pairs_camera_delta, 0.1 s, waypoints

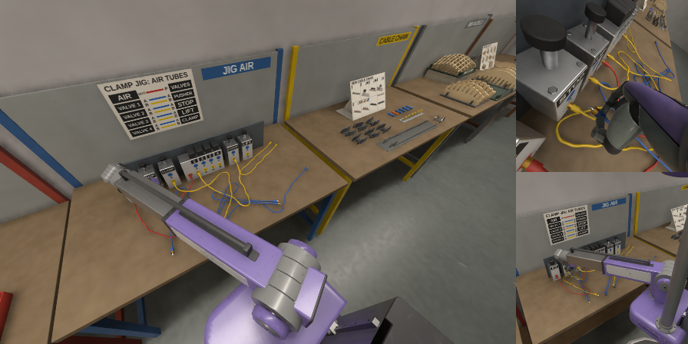R -522 101 930, -26 64 73, 85 -21 49, 0, tips 19 36 105, 19 57 103, 7 33 70, -7 29 64, -17 31 56. Base. Camera 838, 0 -68 -73

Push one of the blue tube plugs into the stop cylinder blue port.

position x=-7 y=-13 z=+8 rotation rx=-5.5 ry=+0.8 rz=-4.2 grip=+1 thumb thumb_x=+2 thumb_y=+17 thumb_z=-12 index index_x=+3 index_y=-14 index_z=-10 middle middle_x=+0 middle_y=+0 middle_z=+0 ring ring_x=+0 ring_y=-1 ring_z=-1 little little_x=+0 little_y=+0 little_z=+1 | base forward=+0 left=+0 turn_left=+0.0
